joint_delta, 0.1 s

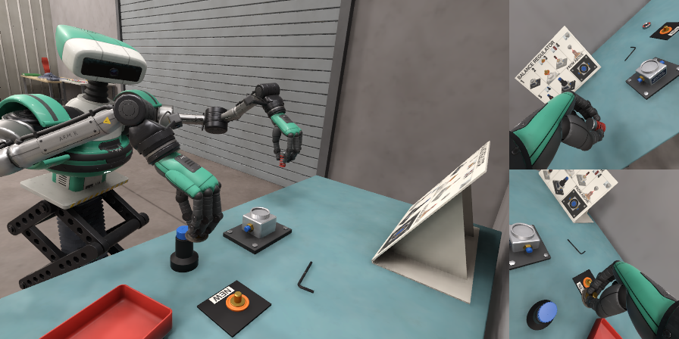R joints 92 62 -56 93 71 -79 21, 622 -327 131, 0 0 -100, 100 9 0, 4, tips 15 36 124, 21 52 125, 4 58 125, -13 50 122, -27 52 109. L joints 99 32 -57 75 70 -81 9, 675 132 153, 0 0 -100, -88 47 0, 15, tips 16 -30 125, 21 -59 125, 4 -60 126, -12 -53 122, -28 -55 109. Torso joints 155. Camera 849 -761 399, -27 91 -31, 95 31 7

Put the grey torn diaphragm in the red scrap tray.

R482543514502519512474496t501504499i500498499m500496499r500500500l500500500 L500500500500500500500485t500491498i499504499m501505498r500500500l500500500
